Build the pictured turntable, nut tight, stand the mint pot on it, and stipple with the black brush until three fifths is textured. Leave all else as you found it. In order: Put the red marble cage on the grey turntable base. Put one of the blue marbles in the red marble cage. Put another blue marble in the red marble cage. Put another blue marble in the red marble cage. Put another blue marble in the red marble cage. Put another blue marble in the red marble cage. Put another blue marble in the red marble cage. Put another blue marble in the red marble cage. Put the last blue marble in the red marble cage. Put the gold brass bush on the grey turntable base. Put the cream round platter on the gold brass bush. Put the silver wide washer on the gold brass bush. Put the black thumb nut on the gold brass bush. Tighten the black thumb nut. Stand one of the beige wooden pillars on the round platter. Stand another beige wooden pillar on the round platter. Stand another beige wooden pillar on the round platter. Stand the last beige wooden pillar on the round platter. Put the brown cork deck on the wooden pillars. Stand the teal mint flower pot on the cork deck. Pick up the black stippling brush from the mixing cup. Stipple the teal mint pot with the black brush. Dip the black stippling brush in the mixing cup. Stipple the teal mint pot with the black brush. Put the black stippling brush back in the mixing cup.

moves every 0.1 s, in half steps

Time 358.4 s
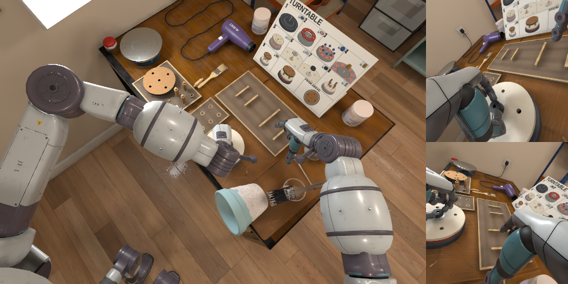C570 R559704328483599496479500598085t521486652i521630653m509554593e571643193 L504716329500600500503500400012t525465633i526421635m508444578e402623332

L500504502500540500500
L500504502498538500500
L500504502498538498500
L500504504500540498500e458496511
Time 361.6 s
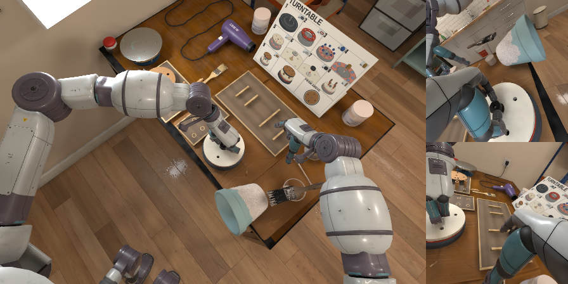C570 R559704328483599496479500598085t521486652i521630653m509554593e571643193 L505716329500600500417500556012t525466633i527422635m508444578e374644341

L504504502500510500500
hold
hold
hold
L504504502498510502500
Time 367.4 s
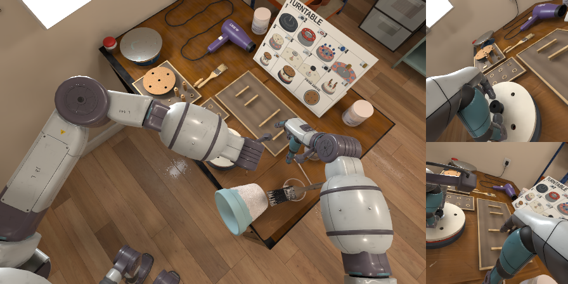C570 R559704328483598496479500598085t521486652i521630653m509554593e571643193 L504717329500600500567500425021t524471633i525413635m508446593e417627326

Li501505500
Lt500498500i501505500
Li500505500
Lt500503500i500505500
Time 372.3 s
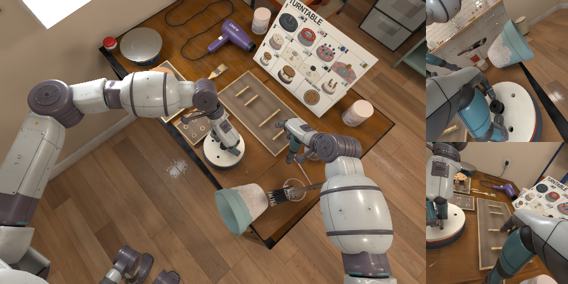C570 R559704328483598496479500598085t521486652i521630653m509554593e571643193 L506717329500600500427500569025t526475634i525412635m509445583e378653340

L500500500500490500500t499497499m500500507e492486502
L500500500500476500500t499496500i500501500m500500505
L498498500502456500500
L498498500500438500500t500499500e458454505
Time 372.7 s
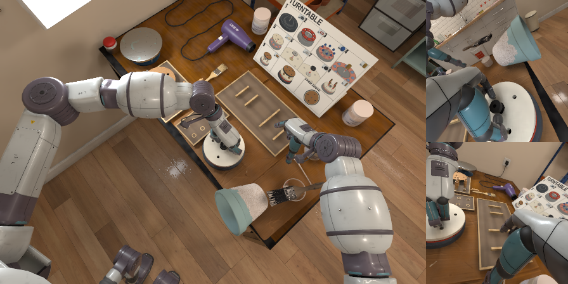C570 R559705328483598496479500598085t521486652i521630653m509554593e571643193 L506717329500600500420500560024t524473633i525411635m509446592e375649341

L498498502500432498500
L498500500500434498500
L500498500500438498500e486428494
L500498500500440498500
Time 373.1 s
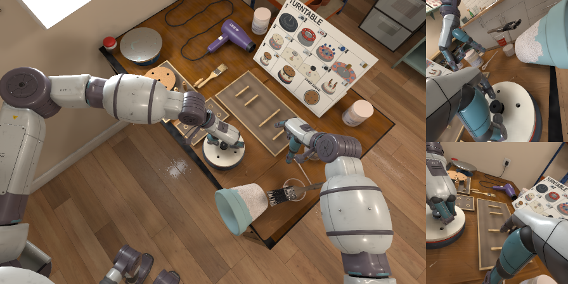C570 R559704328483598496479500598085t521486652i521630653m509554593e571644193 L505717330500600499401500514023t524472633i525412635m509446592e370637341

L498498500502442500500e496466496
L498500498502442500500e494516502
L498502500502438500500e494552506
L500500504502430500500
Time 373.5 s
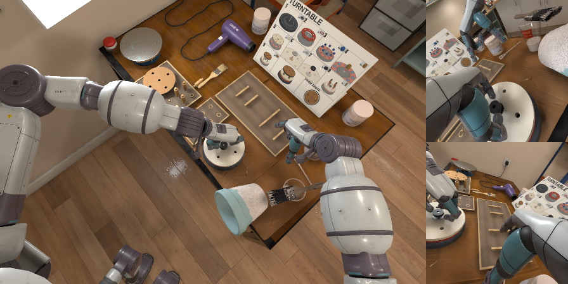C570 R559704328483598496479500598085t521486652i521630653m509554593e571643193 L505717330500600499402499478023t524472633i525412635m509446592e369636341

L498502502502420500500
L500498498502414500500
L500500496502410500500e564506494
L500500498502406502500
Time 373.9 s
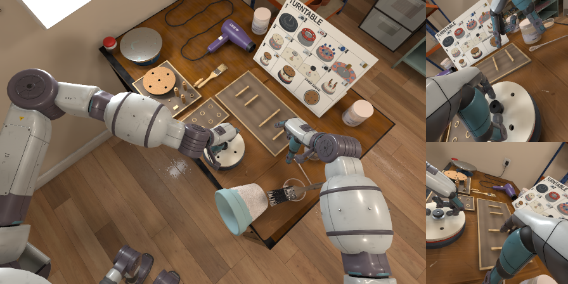C570 R559704328483599496479500598085t521486652i521630653m509554593e571643193 L505717330501600498434499425023t524472633i525412635m509446592e376640341

L498500500504406502500e590500486
L498500498502406504500
L498500498502406504500e599508476
L500502496502406504500e599510474
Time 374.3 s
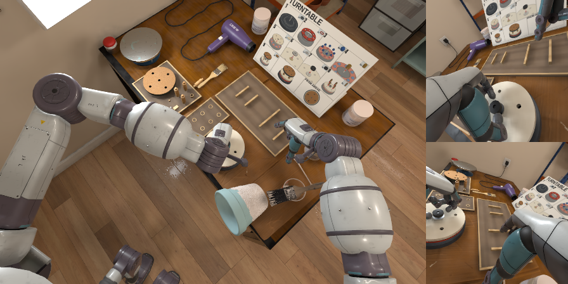C570 R559704328483598496479500598085t521486652i521630653m509554593e571643193 L504717330501600498493499400023t524472633i525412635m509446592e393642338

L500500496502408504500e599478468
L498504496500414506500e591458464
L500496498502424504500e577462466
L500496498502440504500e557476473
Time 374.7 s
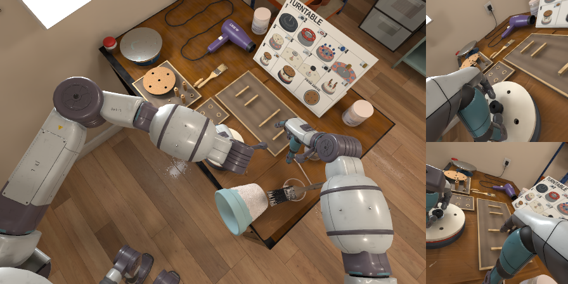C570 R560704328483598496479500598085t521486652i521630653m509554593e571643193 L504717330501600499545499411023t524472633i525412635m509446592e409636331

L498502498500458504500e542484479
L502498500500476502500
hold
hold
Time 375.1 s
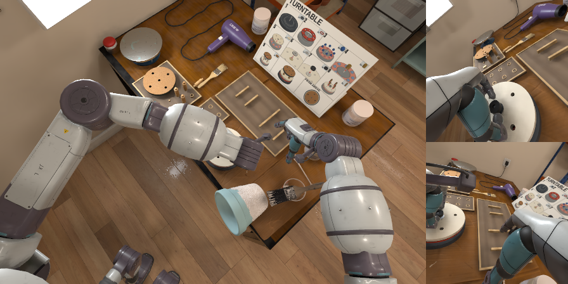C570 R559704328483599496479500598085t521486652i521630653m509554593e571643193 L504717329501600500567500426023t524472633i525412635m509446592e415635329

hold
hold
Lt500497500i501504500
Lt500495500i501505500
hold
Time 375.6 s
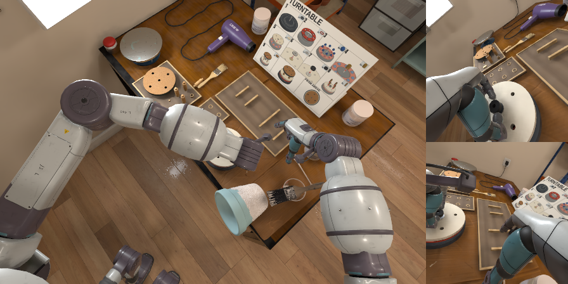C570 R559704328483598496479500598085t521486652i521630653m509554593e571643193 L504717329500600500567500426021t524471633i525414635m509446592e415635329

Li500505500
Lt500498500i500504501
Li500504501
Lt500503500i501505500
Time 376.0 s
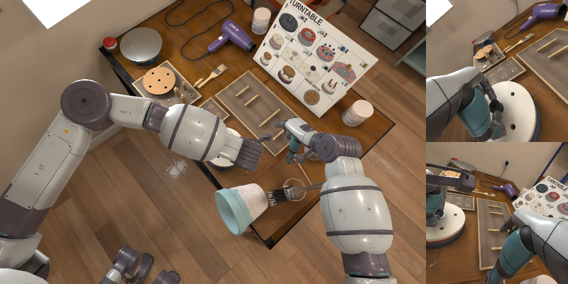C570 R559704328483598496479500598085t521486652i521630653m509554593e571643193 L504717329500600500567500425014t524467634i526419636m509446592e415635329

Lt500501499i500501499
Lt500496499i501504498m500500499
L500500500t500492498i501507497m500500496
Lt501490497i502509496
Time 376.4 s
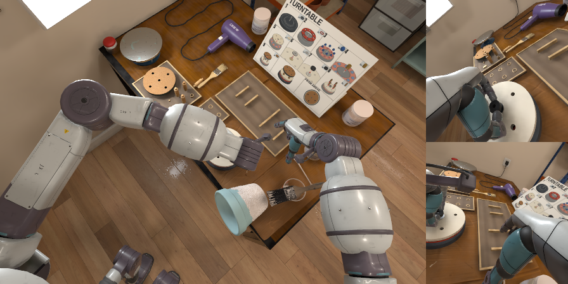C570 R559704328483599496479500598085t521486652i521630653m509554593e571643193 L504717329500600500567500426013t524467633i526421635m509446592e415635329

Lm500500496
L500500500500510500500t501490497i502510496m500500496
L500498502500524500500m500500496e488484504
L500498502500544500500m500500496
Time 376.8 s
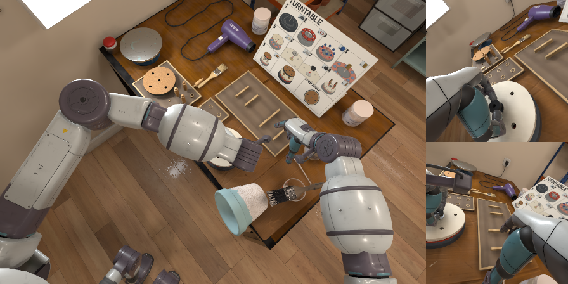C570 R559704328483598496479500598085t521486652i521630653m509554593e571643193 L504717329500600500563500423011t525465633i527422635m509446587e414634329

L502500504500562500500m500500496
L502500504498576500500e442472519
L500500504498586500500i501510496m500500496
L500500504500594498500e413474526
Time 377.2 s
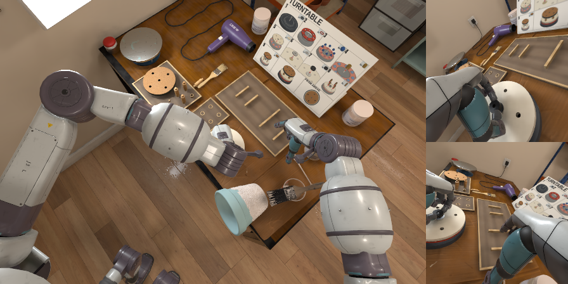C570 R559704328483599496479500598085t521486652i521630653m509554593e571643193 L504717329499600500516500401011t524465633i527422635m509446582e404628333

L500500504500596498500
L502500504498596498500m500498498e405490524
L502500504498594498500
L502500504498596496500e408500518
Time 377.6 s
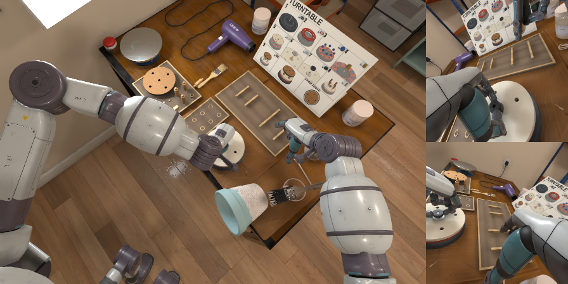C570 R559704328483599496479500598085t521486652i521630653m509554593e571644193 L504717330498600501452500412012t525465634i526422635m509444579e386626337

L504500502498596496500
Re500498500 L504498502496588498500e436494508
L504502502496578498500e460484501
L504500500496570498500
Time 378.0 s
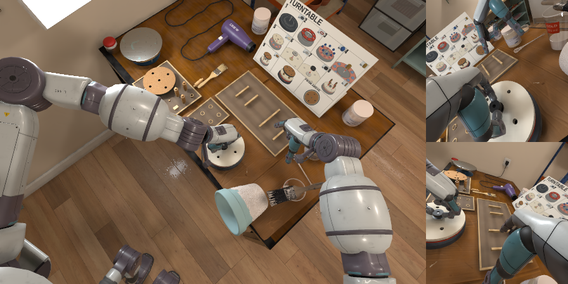C570 R559704328483599496479500598085t521486652i521630653m509554593e571643193 L505717330499600501413499451012t525465634i526422635m509444578e374624339

L504498502498564498500
Re500502500 L502500502498558498500e488512504
L504500502496556498500
L504500500496556498500e496540508
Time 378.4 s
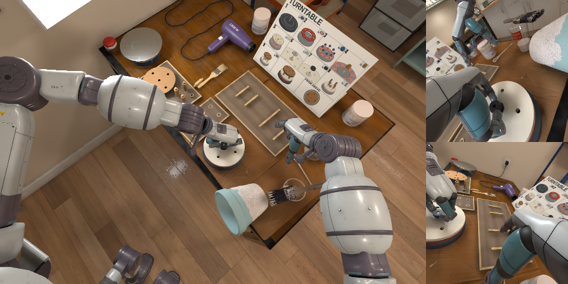C570 R559704328483599496479500598085t521486652i521630653m509554593e571643193 L505717330500600501400500493012t525465634i526422635m509444578e372626339

L504500500496556500500
L504500500498558500500
L504500500498562500500e514576508
L504500500498570500500
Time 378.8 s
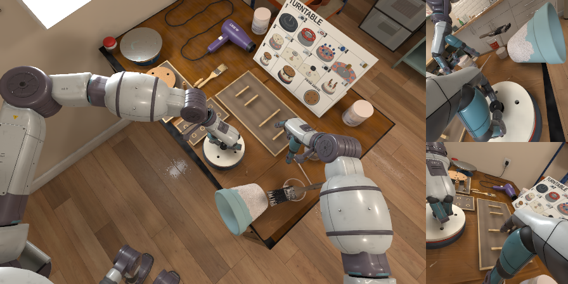C570 R559704328483599496479500598085t521486652i521630653m509554593e571644193 L505717330500600501407500537012t525466634i526422635m509444578e372638341

L504500498498578502500e550564497
L504500498498586502500
L504498498498592502500e588540486
L502500498498594502500
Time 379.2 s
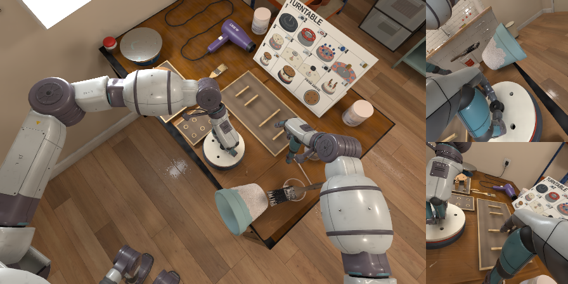C570 R559704328483599496479500598085t521486652i521630653m509554593e571643193 L505717329501600501443500582012t525465634i526422636m509444578e384650340

L502498496498594504500e607514473
L502498496500596504500
L502498498500596504500e611496463
L502500498500590504500
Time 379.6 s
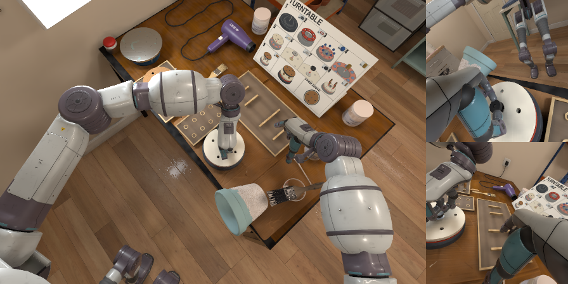C570 R559704328483599496479500598085t521486652i521630653m509554593e571643193 L505717329502600500505500600012t525465634i526422636m509444578e403653334

L502500498502582504500e585488466
L500500498502566504500
L500498500502550504500t499492497i501508497
L500500500500530504500t500497499i501504499
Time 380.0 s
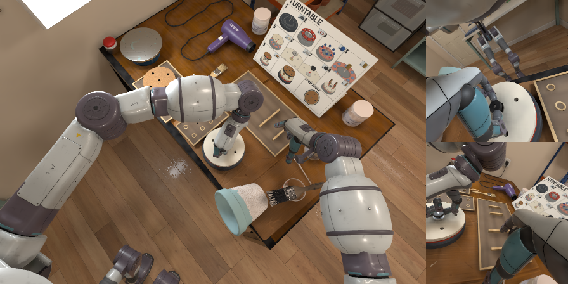C570 R559704328483599496479500598085t521486652i521630653m509554593e571643193 L505717329501600500550500587012t525465633i526422636m509444578e416651329

Lt501500500i500501500
Lt500501500i500499500
Lt500501500
Lt500502499i500499499
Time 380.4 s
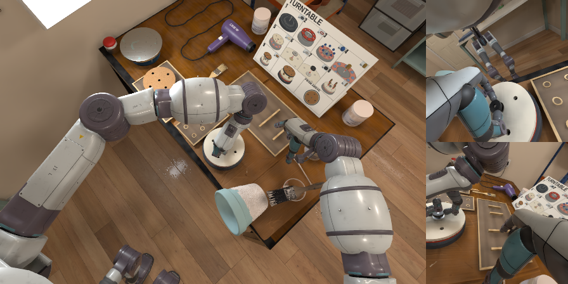C570 R559704328483599496479500598085t521486652i521630653m509554593e571643193 L505717329500600499555500584014t526466634i526420636m509444578e417651328

Lt500503500i500498500
Lt499507499i499493499m500501503
Lt499507500i499490499m500502508
Lt499503500i499494500m500502509
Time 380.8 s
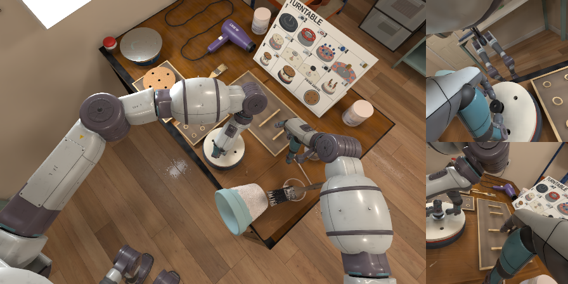C570 R559704328483598496479500598085t521486652i521630653m509554593e571643193 L505717328500600500555500584024t525474633i525412635m509446583e418651328

Li500498500m500501509
L500500500500486500500m500500507
L502500500500468500500t500499500e476498511
L500500502500444500500t500499500m500499503
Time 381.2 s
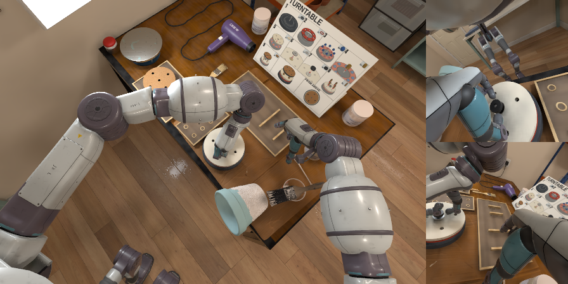C570 R559704328483598496479500598085t521486652i521630653m509554593e571644193 L505717328500600500547500589023t524473633i525411635m509446591e416651329

L500500504500424500500
L500500504500406498500e407506536
L500500504500394498500
L500498502500388496500e377490537
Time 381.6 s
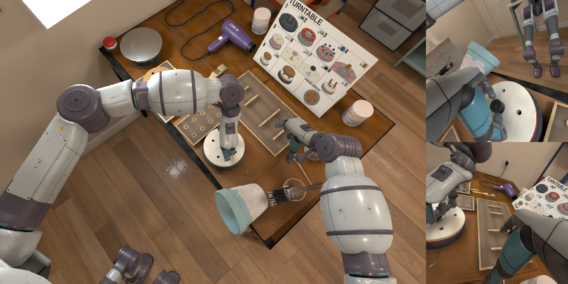C570 R559704328483599496479500598085t521486652i521630653m509554593e571643193 L506717329498600501478498598023t524472633i525411635m509445593e400652335

L498500502498388496500
L498496504498394496500e385470525
L496500502498402496500
L498498502500412494500e422444510
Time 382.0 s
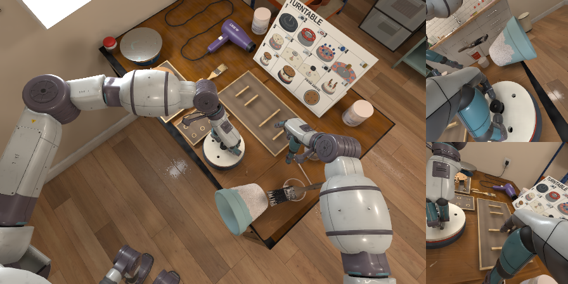C570 R559705328483598496479500598085t521486652i521630653m509554593e571643193 L506718330498600500419498559023t524472633i525412635m509445593e380646340

L498498500500424494500
L498498500500432496500e464426497
L498500500500438496500
Re500498502 L498498502500442498500e496412488
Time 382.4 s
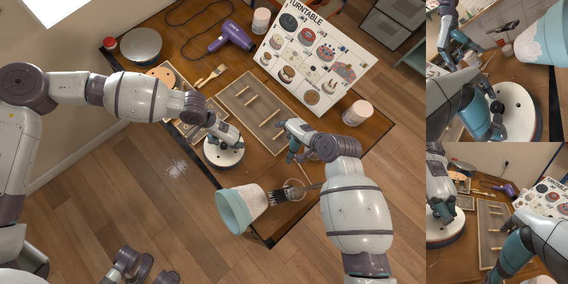C570 R559704328483598496479500598085t521486652i521630653m509554593e571643193 L506717330499600500401499516023t524472633i525412635m509445593e372632340

L498500500500444498500
L498498500500446498500e510434486
L498500498502448500500
L496502500502446500500
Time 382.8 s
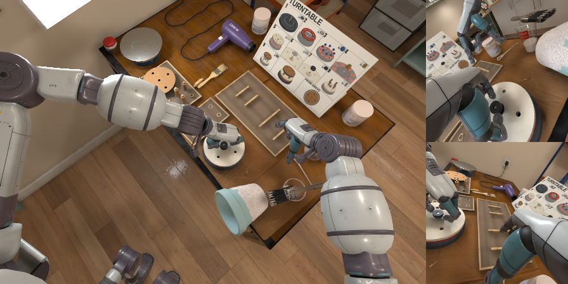C570 R560704328483599496479500598085t521486652i521630653m509554593e570642193 L505717330500600499401500484023t524472633i525412635m509445593e374619337

L496502500502442500500
L498500502502436500500
L500500500502432500500e532500495
L500500500502418500500
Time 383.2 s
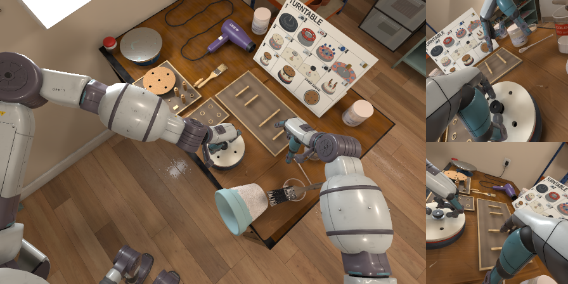C570 R559704328483599496479500598085t521486652i521630653m509554593e571643193 L505717330500600499417500444023t524472633i525412635m509445593e377618337

L498500498502404502500e574494486
L500498498502392502500e599492478
L500498496502388504500
L498504496502388504500e613510469
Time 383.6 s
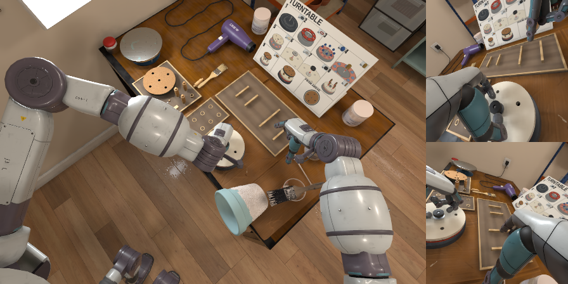C570 R559704328483598496479500598085t521486652i521630653m509554593e571643193 L504717330502600498484499401023t524472633i525412635m509445593e393618334

L498500496502390504500
L498500496502396506500e599522468
L500500496500404506500
L502500496500424506500e567524476
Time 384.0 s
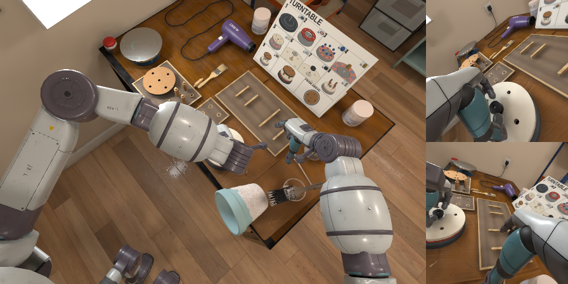C570 R559704328483598496479500598085t521486652i521630653m509554593e571643193 L504717330502600500551499414023t524472633i525412635m509445593e411623328

L500502496500444504500
L498500496500468504500
hold
hold
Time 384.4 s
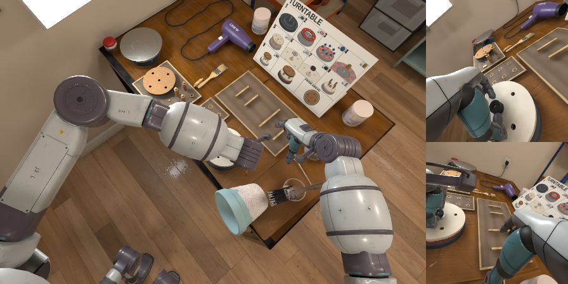C570 R559704328483598496479500598085t521486652i521630653m509554593e571643193 L504717329500600500567500426023t524472633i525412635m509445593e417626326

hold
Lt500497500i500503500
Lt500495500i500505500
hold
Li501505500
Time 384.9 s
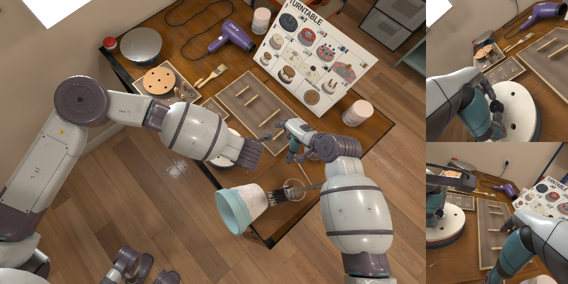C570 R559704328483598496479500598085t521486652i521630653m509554593e571643193 L504717329500600500567500425017t524468633i525416635m509445593e417626326

Lt500498500i501505500
Lt500503500i501505500
Li501505500
Lt500499499i500501499
